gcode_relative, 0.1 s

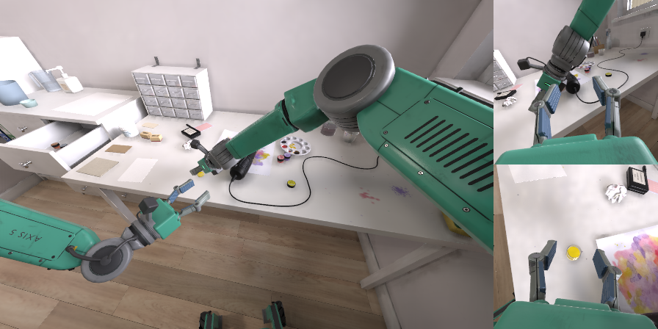R 628 121 114, 52 52 -68, 71 -71 0, 62. L 427 93 213, 71 -71 0, -71 -71 0, 56. Base. Camera 127 -7 569, 73 -9 -67, -12 -99 0

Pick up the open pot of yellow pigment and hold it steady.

T1 G91 G1 X3.8 Y2.8 Z-8.9
